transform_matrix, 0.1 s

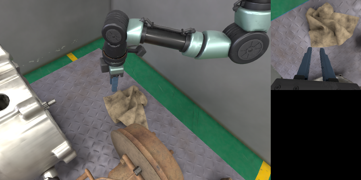R 291 65 119, 0 0 -100, -27 96 0, 22. Camera 283 386 600, -13 -53 -84, -99 0 15
matrix: -0.963 -0.269 -0.005 0.291 -0.269 0.963 -0.002 0.065 0.005 -0.001 -1.000 0.119; gripper: 0.022

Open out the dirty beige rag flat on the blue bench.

matrix: -0.943 -0.332 0.002 0.308 -0.332 0.943 0.002 0.061 -0.003 0.001 -1.000 0.083
